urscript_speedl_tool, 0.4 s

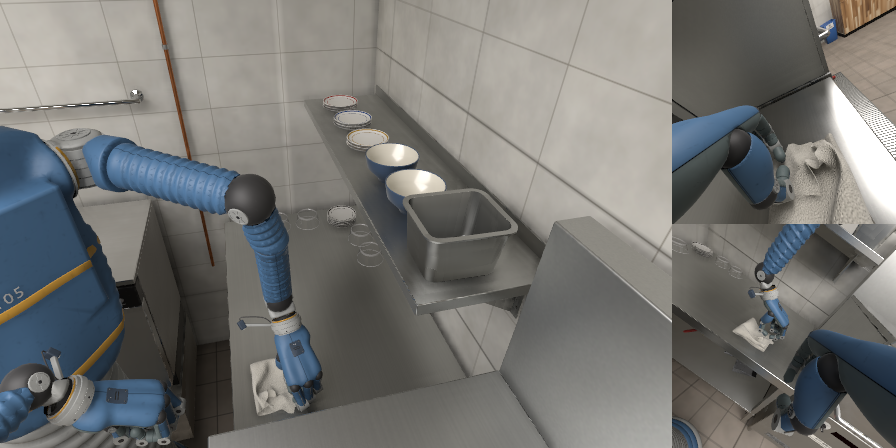R -423 948 513, 0 100 0, 95 0 32, 13, tips 29 48 176, 31 103 179, 11 70 119, -19 65 107. L -117 1150 730, 0 100 0, -50 0 87, 0, tips 30 -56 175, 33 -93 176, 11 -70 117, -18 -65 104. Camera 2003, 0 58 82, 100 0 0

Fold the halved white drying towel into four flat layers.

speedl(in_tool([0.000, 0.000, 0.000, 0.00, 0.00, 0.00]), a=5) # right
rq_move(233) # right
set_thumb([0.000, 0.000, 0.000]) # right
set_index([0.000, 0.000, 0.000]) # right
set_middle([0.000, 0.000, 0.000]) # right
set_ring([0.000, 0.000, 0.000]) # right
speedl(in_tool([0.000, 0.000, 0.000, 0.00, 0.00, 0.00]), a=5) # left
rq_move(227) # left
set_thumb([-0.002, 0.013, 0.000]) # left
set_index([-0.003, -0.017, 0.002]) # left
set_middle([0.000, 0.000, 0.000]) # left
set_ring([0.000, 0.000, 0.003]) # left
